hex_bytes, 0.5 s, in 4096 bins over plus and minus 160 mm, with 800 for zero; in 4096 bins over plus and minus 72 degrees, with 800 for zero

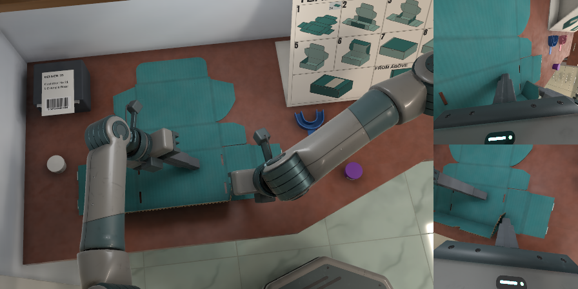R 54 1029 263, -28 94 19, 95 25 18, 0. L -54 1055 318, 62 79 2, 78 -61 14, 0. Base. Camera 1072, 0 94 33, 100 0 0

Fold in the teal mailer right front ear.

73C5C98DB800800800FFF800800800800800800FFF800800800
